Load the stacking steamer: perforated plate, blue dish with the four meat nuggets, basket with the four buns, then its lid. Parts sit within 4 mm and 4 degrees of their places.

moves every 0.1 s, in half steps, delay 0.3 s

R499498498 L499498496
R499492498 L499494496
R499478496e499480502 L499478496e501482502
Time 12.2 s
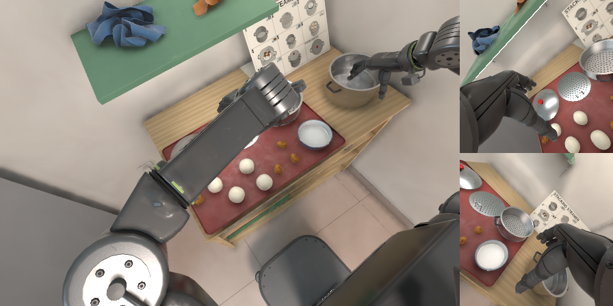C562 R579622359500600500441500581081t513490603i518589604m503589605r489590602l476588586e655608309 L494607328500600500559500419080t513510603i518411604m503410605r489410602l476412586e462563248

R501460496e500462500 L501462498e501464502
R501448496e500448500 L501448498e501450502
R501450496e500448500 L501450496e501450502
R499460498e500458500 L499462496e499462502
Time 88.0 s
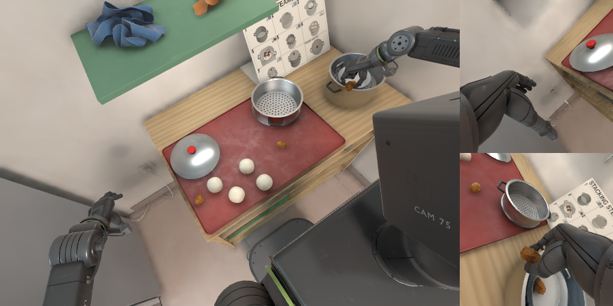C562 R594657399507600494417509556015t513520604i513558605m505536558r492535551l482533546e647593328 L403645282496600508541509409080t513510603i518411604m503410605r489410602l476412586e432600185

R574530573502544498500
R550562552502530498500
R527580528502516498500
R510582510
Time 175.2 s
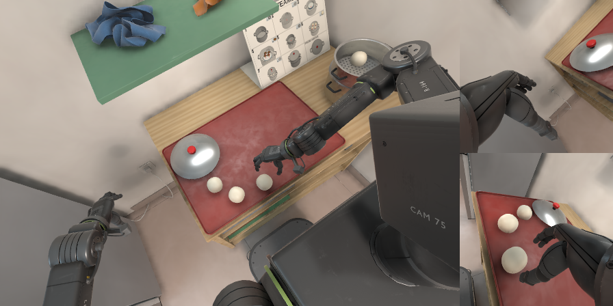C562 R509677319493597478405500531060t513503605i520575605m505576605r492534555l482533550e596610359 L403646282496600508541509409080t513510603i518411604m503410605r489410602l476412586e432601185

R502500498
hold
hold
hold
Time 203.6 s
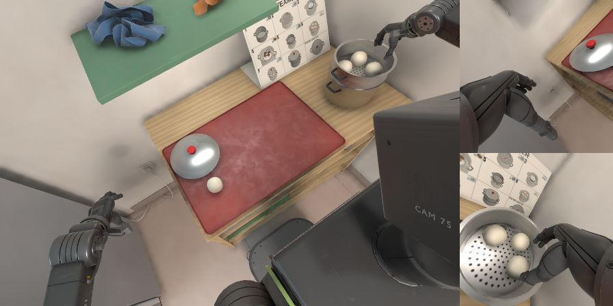C562 R611639412500600501490499600059t513504605i520575606m506575605r492534555l482533550e651596323 L403645282496600508541509409080t513510603i518411604m503410605r489410602l476412586e432600185

R364534411498474502500
R366536411498474502500
R365536413500474502500
R366538412500474502500
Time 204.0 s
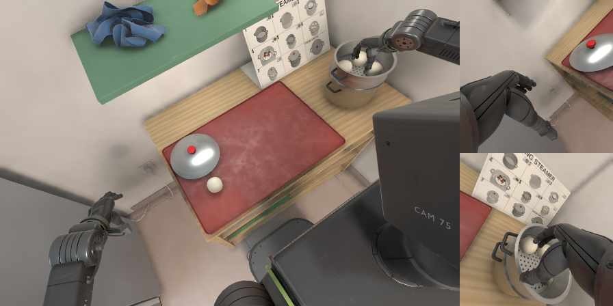C562 R588643398500600501476499597059t513504605i520575606m506575605r492534555l482533550e650596325 L403645282496600508541509409080t513510603i518411604m503410605r489410602l476412586e432600185

R364538411498474502500
R366538412498474502500e425486582 Le500502500
R366536411498474502500
R368536412500474502500
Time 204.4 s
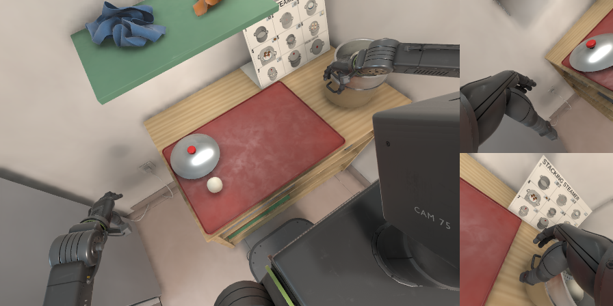C562 R564649383500600501461499592059t513504605i520575606m506575605r492534555l482533550e642594335 L403645282496600508541509409080t513510603i518411604m503410605r489410602l476412586e432600185

R368536412500474502500
R369536414500474502500e365506577
R369534414500474502500e351508566
R369534414500474502500 Le498494502
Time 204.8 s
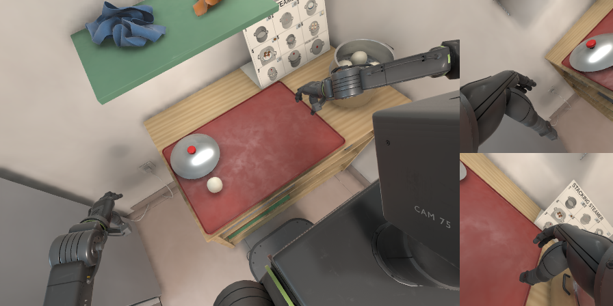C562 R540656367500600501447500585059t513504605i520575606m506575605r492534555l482533550e624593351 L403645282496600508541509409080t513510603i518411604m503410605r489410602l476412586e432601185

R369534414500474500500
R369534414500474500500
R369534414500476502500
R369534414500476502500e349540490
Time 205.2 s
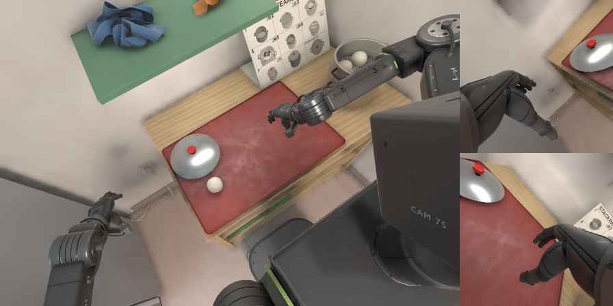C562 R517662352500600501435500576059t513504605i520575606m506575605r492534555l482533550e596595361 L403645282496600508541509409080t513510603i518411604m503410605r489410602l476412586e432600185

R369534414500474502500e352534476
R369534416500474502500e360530466
R372534419500476502500e370532456
R383530426500478502500e388530451
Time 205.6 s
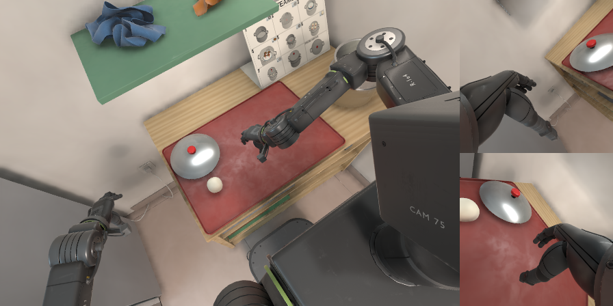C562 R493669337501600500424500565059t513504605i520575606m506575605r492534555l482533550e569602360 L403645282496600508541509409080t513510603i518411604m503410605r489410602l476412586e432600185

R398526433500480502500e405528449
R417520447500484502500e424524453
R437516460500488502500e445518461
R464510478502492502500
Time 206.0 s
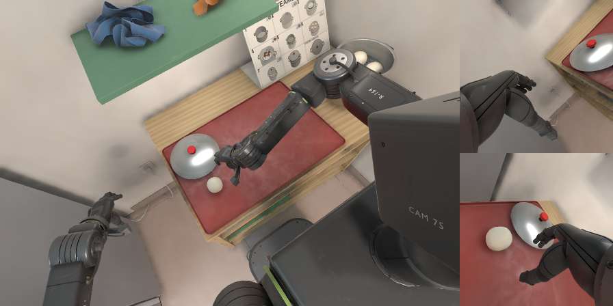C562 R471675323501600500415501553059t513504605i520575606m506575605r492534555l482533550e547607351 L403646282497600508541509409080t513510603i518411604m503410605r489410602l476412586e432600185

hold
hold
R502498500500500502500
R502498500
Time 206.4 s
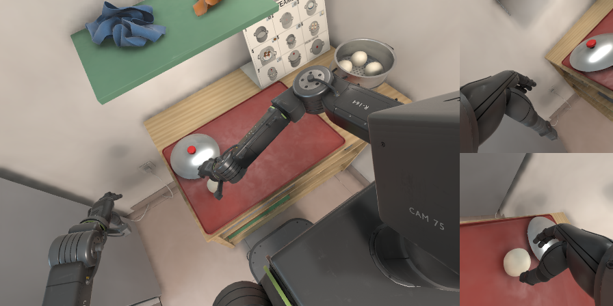C562 R460678315501600500412501547059t513504605i520575606m506575605r492534555l482533550e540609346 L403646282497600508541509409080t513510603i518411604m503410605r489410602l476412586e432600185

R502500500t500496500i500504500m500504500
R504514501t500491500i500509500m500509500
R504532501t500492500m500508500
R504548501
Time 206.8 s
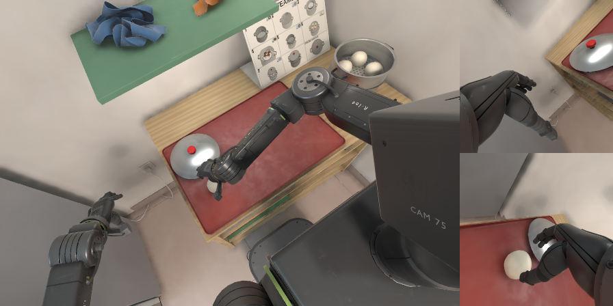C562 R460678316500600500412500547059t513503605i520575606m506575605r492534555l482533550e540610346 L403645282497600508541509409080t513510603i518411604m503410605r489410602l476412586e432600185

R504554501
R504552501e498526489
R504542501
R502524500
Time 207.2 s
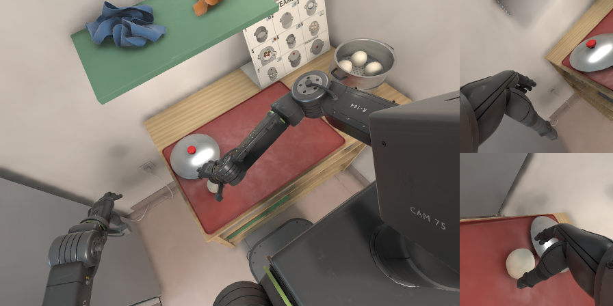C562 R460684316500600500412500547076t513495605i520584606m506583606r492534555l482533550e540614345 L403646282497600508541509409080t513510603i518411604m503410605r489410602l476412586e432600185

hold
hold
hold
hold
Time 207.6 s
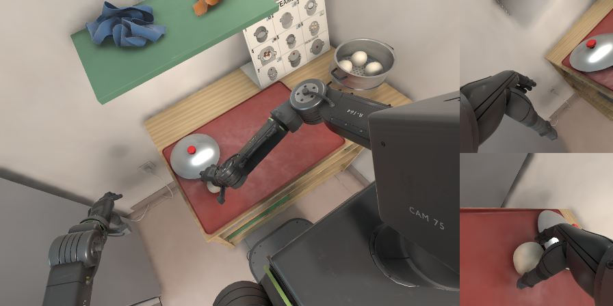C562 R460691316500600500412500547076t513495605i520584606m506584606r492534555l482533550e540617344 L403646282497600508541509409080t513510603i518411604m503410605r489410602l476412586e432600185

hold
R504498501
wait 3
Rt500502500i500498500m500498500
Rt500504500i500496500m500496500
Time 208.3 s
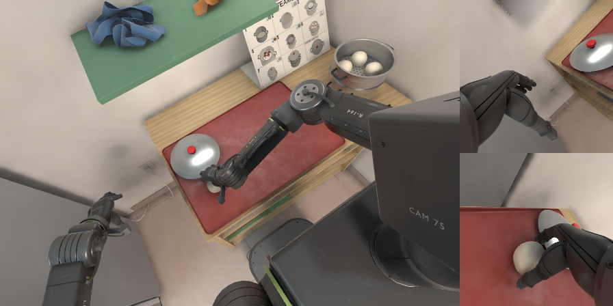C562 R460691316500600500412500547074t513496605i520583606m506583606r492534555l482533550e540617344 L403646282497600508541509409080t513510603i518411604m503410605r489410602l476412586e432600185

Rt500504500m500496500
Rt500504500i500497500m500496500
Rt500504500i500497500m500495500
Rt500504500i500497500
Rt500503500i500497500m500495500
Rt500503500i500497500m500495500
Rt500503500i500497500m500495500
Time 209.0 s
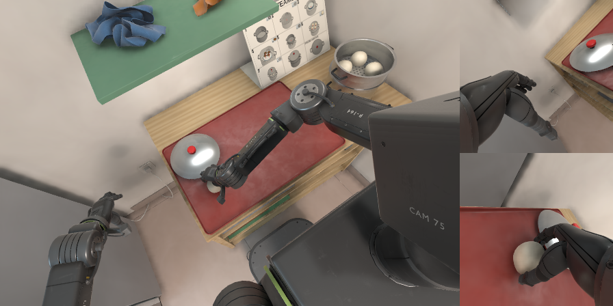C562 R460691316500600500412500547063t513502605i520578606m506576606r492534555l482533550e540617344 L403646282497600508541509409080t513510603i518411604m503410605r489410602l476412586e432600185

Rt500504500i500497500m500495500
Ri500497500m500495500
Rt500499500i500497500m500499500
Ri500496500
